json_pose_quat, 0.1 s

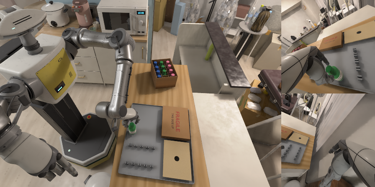R 474 -408 430, 0 0 -100, 98 -20 0, 71, tips 9 -10 133, 17 108 136, 6 47 81, -11 43 72. L 566 -80 114, 0 0 -100, -73 -68 0, 23, tips 14 -23 134, 16 -79 136, 7 -47 80, -11 -44 72. Base. Camera 737 -447 900, -19 59 -78, 95 30 0
{"right": {"position": [0.474, -0.408, 0.430], "rotation": [0.000, -0.775, -0.632, -0.001], "gripper": 0.071, "thumb": [0.009, -0.010, 0.133], "index": [0.017, 0.108, 0.136], "middle": [0.006, 0.047, 0.081], "ring": [-0.011, 0.043, 0.072]}, "left": {"position": [0.566, -0.080, 0.114], "rotation": [0.001, 0.917, -0.400, 0.000], "gripper": 0.023, "thumb": [0.014, -0.023, 0.134], "index": [0.016, -0.079, 0.136], "middle": [0.007, -0.047, 0.080], "ring": [-0.011, -0.044, 0.072]}, "base": [0.000, 0.000, 0.000]}

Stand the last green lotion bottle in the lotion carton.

{"right": {"gripper": 0.072, "index": [0.017, 0.112, 0.134]}, "left": {"position": [0.565, -0.080, 0.114], "rotation": [0.002, 0.917, -0.400, 0.000], "thumb": [0.014, -0.025, 0.134], "index": [0.016, -0.077, 0.136], "middle": [0.006, -0.047, 0.080]}, "base": [0.000, 0.000, -0.001]}
